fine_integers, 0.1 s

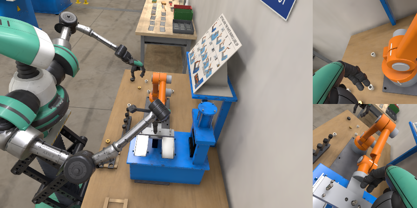R 532 -8 326, 2 2 -100, 3 100 2, 51, tips 15 14 125, 24 80 126, 6 80 126, -10 41 64, -22 40 58. L 373 513 241, 1 0 -100, -80 -60 0, 41, tips 15 -19 124, 24 -75 125, 6 -75 125, -10 -40 66, -21 -39 59. Base. Camera 543 -664 1005, -2 77 -64, 100 8 6
53245,-793,32628,478,31254,369,5085,1513,1412,12459,2374,7979,12564,595,8014,12568,-1003,4079,6396,-2193,3980,5772,37256,51295,24132,-28121,13959,-76,4078,1518,-1916,12433,2370,-7473,12539,642,-7514,12511,-964,-4001,6604,-2121,-3873,5948,0,0,0

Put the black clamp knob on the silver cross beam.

52241,-3204,33595,2656,31130,349,5044,1527,1427,12461,2406,7930,12565,587,7987,12566,-1004,4049,6534,-2153,3946,5865,35761,56123,21893,-29171,11579,64,4241,1540,-1784,12410,2370,-7498,12608,645,-7499,12533,-967,-3988,6650,-2116,-3905,6031,-7,3,-1
